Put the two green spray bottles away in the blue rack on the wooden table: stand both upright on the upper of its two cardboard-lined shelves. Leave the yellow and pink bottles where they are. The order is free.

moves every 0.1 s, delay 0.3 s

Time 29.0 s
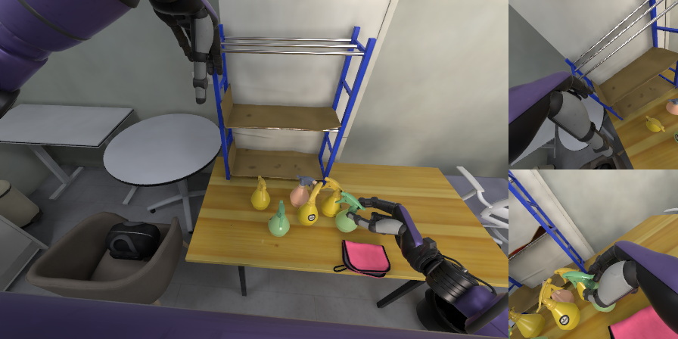C544 R600679369427538557562500578031t527550718i541604720m511610719r483570616l462568604e678632188 L464562402500600500493500400168t526518716i537318718m507317719r478316713l451319680e356543340

Rt502522495i498489497m499493497r500500495l501501495
Rt502523494i498488496m499492496r500500495
Ri498487496m499491497r500500495l501501496
Ri498486496r500501495l501501496
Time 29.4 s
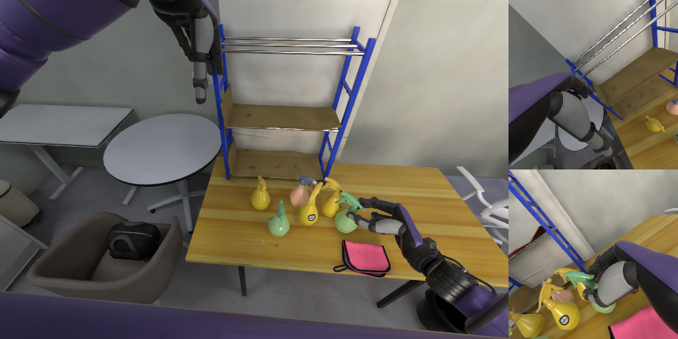C544 R600679369427538557562500578027t527552717i542604720m511608719r483571612l463569601e678632188 L464562402500600500493500400168t526518716i537318718m507317719r478316713l451319680e356543340

Rr500501495l501501496
R500497498t502522494r499501495l500501496
R501494497r499501495l500501496
R502490496
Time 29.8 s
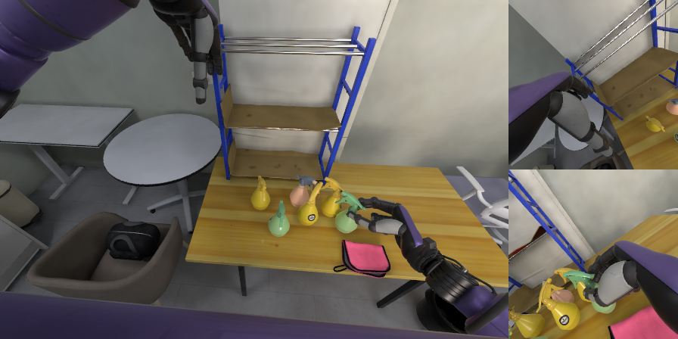C544 R600679369427538557562500578026t526553717i542603720m511607719r483571606l463571596e678632188 L464562402500600500493500400168t526518716i537318718m507317719r478316713l451319680e356543340

R502487494r500501496l500501496
R503483493
R503480491r500502497l500501498
R503477491e516483510
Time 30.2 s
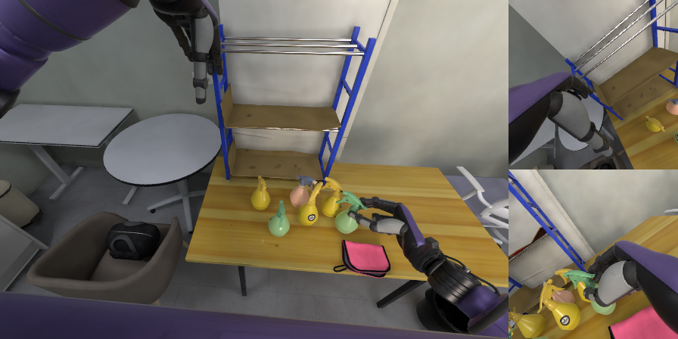C544 R601675368427538558562500578025t526554717i542602720m511606719r483572601l462572591e680630187 L464562402500600500493500400168t526518716i537318718m507317719r478316713l451319680e356543340

R503475491r499503499
R503476493
R503477495
R501486497
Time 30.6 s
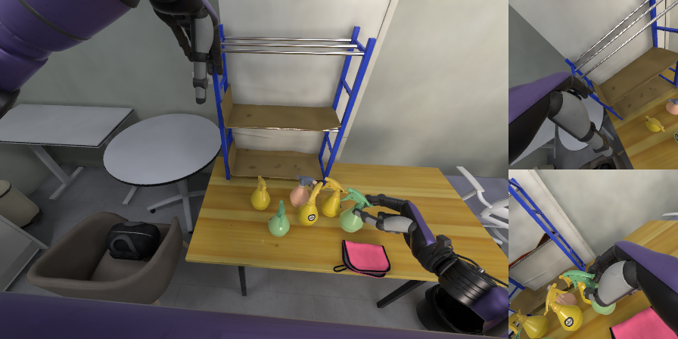C544 R602667365428538558563500578025t526554717i542602720m511606719r483574598l461573589e685622185 L464562402500600500493500400168t526518716i537318718m507317719r478316713l451319680e356543340

hold
hold
hold
hold
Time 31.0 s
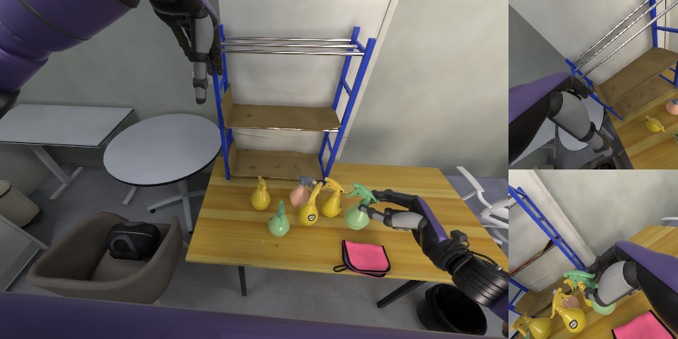C544 R603660363428539557562501578025t526554717i542602720m511606719r482575598l461573589e688617185 L464562402500600500493500400168t526518716i537318718m507317719r478316713l451319680e356543340

hold
R501492498
R501484499e511491518
R500476499
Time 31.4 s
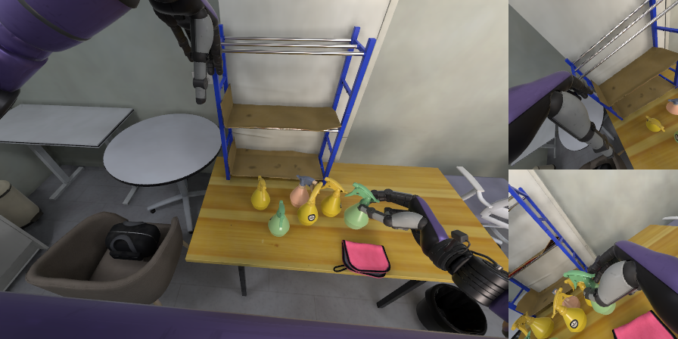C544 R603660363427538557562500579025t526554717i542602720m511606719r482575598l461573589e688618185 L464562402500600500493500400168t526518716i537318718m507317719r478316713l451319680e356543340

R499471500500501500500e516483523
R499464502
R498461504501500500500
R497459507501500500500t504521494i497486495e518478533
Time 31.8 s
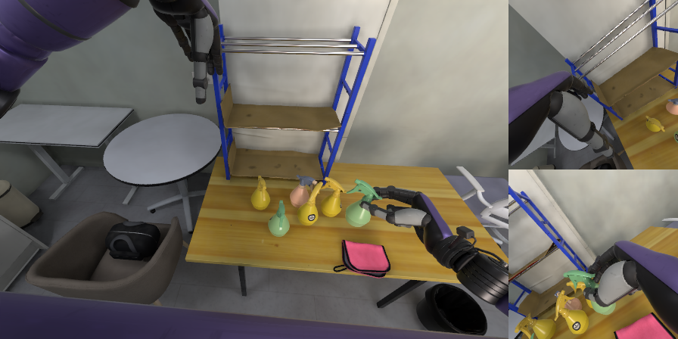C544 R603651364428538558563501578025t526554717i542602720m511606719r482575598l461573589e692612187 L464562402500600500493500400168t526518716i537318718m507317719r478316713l451319680e356543340

R496460510
R494462514500500500500
R492463517501501500500
R490465518501502500500e497516540
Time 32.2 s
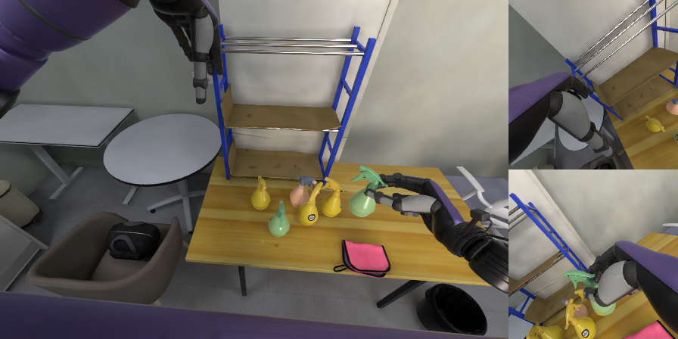C544 R602636367429537559564501577025t526554717i542602720m511606719r482575598l461573589e699602195 L464562402500600500493500400168t526518716i537318718m507317719r478316713l451319680e356543340

R489467519501504500500e485538539
R487470521501505500500e472557541
R484472521502506500500e465560545
R482475521502506500500
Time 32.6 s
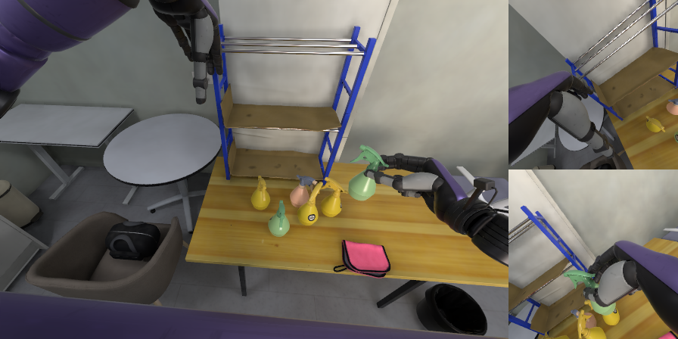C544 R599622375431538561567501575024t527554717i542602720m511606719r482575598l461573589e699605208 L464562402500600500493500400168t526518716i537318718m507317719r478316713l451319680e356543340

R480476522502506500500
R478476523501506501500
R477476524501506501500
R475476523501506500500
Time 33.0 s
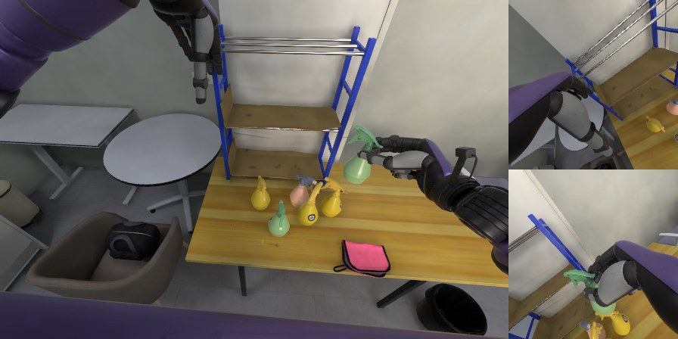C544 R592610387438538569574500567024t527554717i542602720m511606719r482575598l461573589e686625226 L464562402500600500493500400168t526518716i537318718m507317719r478316713l451319680e356543340

R474477522501506500500
R473477521501506501500e455516561
R471477521501506501500
R470477519501506500500
